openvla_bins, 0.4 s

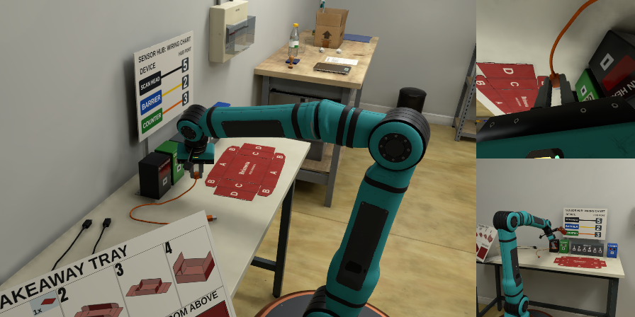R -134 49 1398, -6 67 74, -100 -1 -7, 16. Base. Camera 767, 5 -89 -45

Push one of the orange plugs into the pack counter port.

131 122 141 129 77 102 0 128 128 128
